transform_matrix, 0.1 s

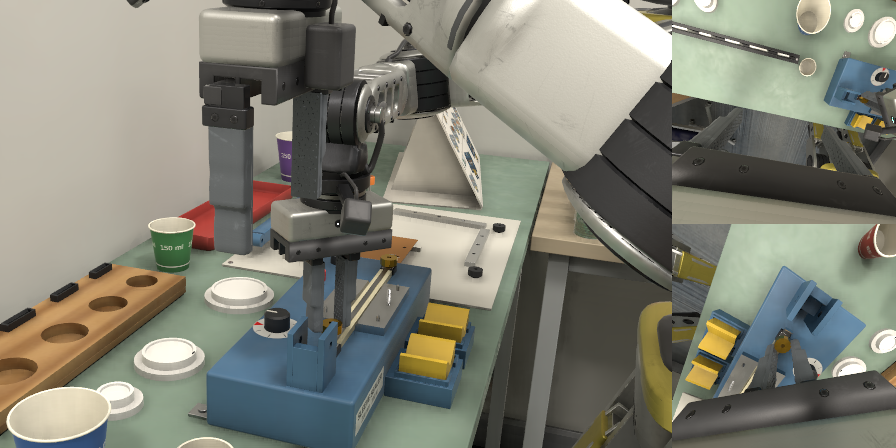R 340 149 919, 0 0 -100, 71 71 0, 20. L 302 394 1112, 0 0 -100, 0 -100 0, 110. Base. Camera 122 837 1261, 28 -90 -32, -95 -31 4
right matrix: -0.707 0.707 -0.003 0.340 0.707 0.707 0.001 0.149 0.003 -0.002 -1.000 0.919; gripper: 0.020
left matrix: 1.000 0.001 0.000 0.302 0.001 -1.000 -0.001 0.394 0.000 0.001 -1.000 1.112; gripper: 0.110
base: 0.000 0.000 0.000

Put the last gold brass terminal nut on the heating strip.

right matrix: -0.707 0.707 -0.003 0.341 0.707 0.707 0.002 0.149 0.003 -0.001 -1.000 0.917; gripper: 0.000
left matrix: 1.000 0.001 0.000 0.303 0.001 -1.000 -0.001 0.393 0.000 0.001 -1.000 1.112
